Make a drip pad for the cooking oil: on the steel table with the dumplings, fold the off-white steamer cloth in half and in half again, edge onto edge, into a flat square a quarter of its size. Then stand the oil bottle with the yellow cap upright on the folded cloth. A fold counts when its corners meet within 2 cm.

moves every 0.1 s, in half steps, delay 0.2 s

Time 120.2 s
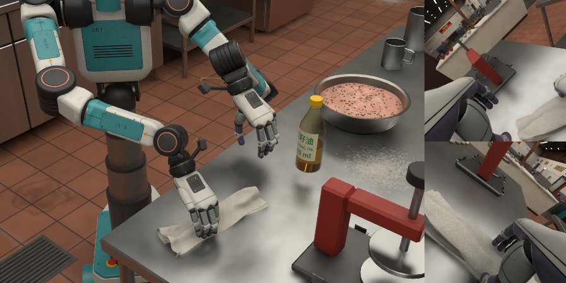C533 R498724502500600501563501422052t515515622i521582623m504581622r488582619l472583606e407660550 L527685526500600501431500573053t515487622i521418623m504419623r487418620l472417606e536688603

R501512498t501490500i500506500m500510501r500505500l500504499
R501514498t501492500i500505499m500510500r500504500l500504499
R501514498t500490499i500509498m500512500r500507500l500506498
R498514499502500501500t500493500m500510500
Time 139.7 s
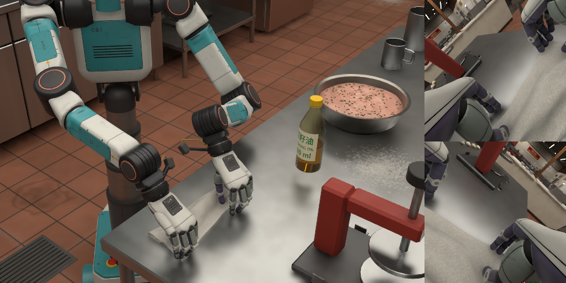C533 R485724484498600501579502439033t515524621i521572623m504572622r487570620l473572608e407661551 L514725519499600501441499580034t517478621i521430624m504427623r487431619l472430608e525702613

R492514504t500489500m500514501r500505500l500505499 L496516507t497513501i500495500m500490501r500494500l500496500
Rt500493501m500508501r500502500l500503500 L496516507500502500500l500496500
R494514501502500501500t500504500i500496500m499500500r500498500l500498500 Ll499495499
Rt500512499i500493500m499496500r500496500 Lt496507501
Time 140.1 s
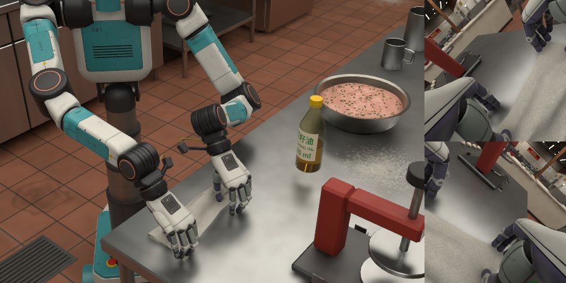C533 R484724485498600501579502439044t516519621i521578622m505578622r487575620l473577607e404662550 L513725520499600501441499580046t517484621i521425623m504421623r487425620l473426608e525703613

Rt501518497i500490500m499494500 Lt495506501m500498501
Rl500499500 Lm500499501
Rt500507499m500497501r500497500l500497500 Lt494505500m500501500
R496512499502500501500t499500501i500496499m500498501r500495500l500495500 L500516503t494504500m500501500
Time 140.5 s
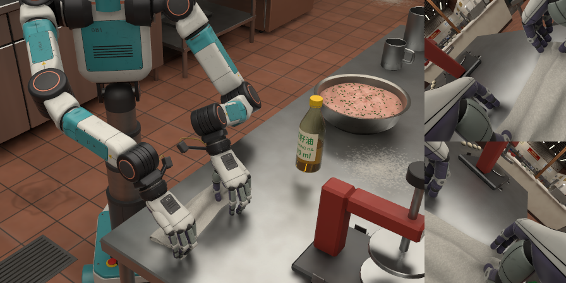C533 R484725485499600501579502439025t516532619i521571623m504572621r487572620l473574607e404662550 L513725520499600500441499581049t517485622i521424623m504419623r487423619l472422607e525703614

R494512501t499496502m500498501r500494500l500494500 Lt494502500m500502500
Rt499495502i500498500l500495500 Lt495500500m500503500
Rt499495502i500500501 Lt495498500m500504500
Rt499494502r500499500 Lt496497499m500505500
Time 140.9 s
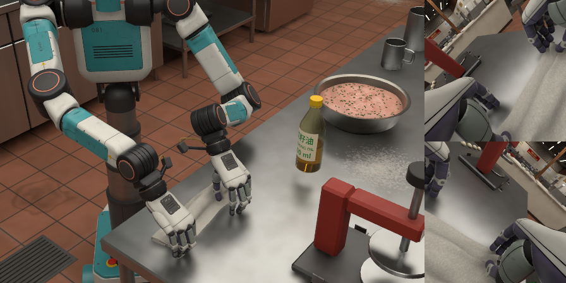C533 R484725485499600500579501439018t516535619i521567622m504567621r487566620l472569607e404662550 L513725520499600500441499581049t516486621i521424623m504419623r487423619l472422607e525703614

Rt499495502r500498500l500498500 Lt496496499
Rm500501501 Lt497497499m500506500
Rr500498500l500498500 Lt498497500m500507500
Lt499498500
